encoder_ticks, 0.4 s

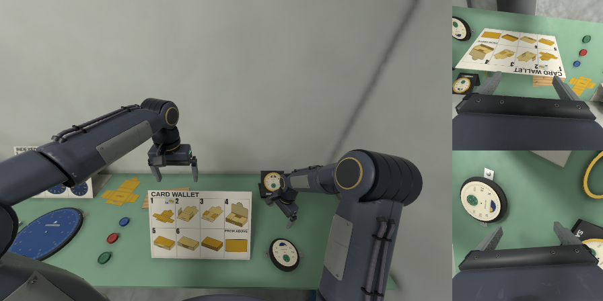R joints -9 36 -18 104 -15 40 71, 460 -247 949, 0 0 -100, 91 41 0, 110. L joints -23 13 -1 85 -18 91 24, 416 162 1243, 0 0 -100, 0 100 0, 110. Torso joints 592. Base. Camera 60 0 1621, 80 0 -60, 0 -100 0
1946,2458,1842,3228,1880,2509,2857,110,1782,2190,2039,3012,1840,3079,2317,110,592,0,0,2048

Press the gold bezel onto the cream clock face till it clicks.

1962,2578,1901,2965,1895,2658,2818,110,1781,2190,2039,3012,1840,3080,2317,110,592,0,0,2048
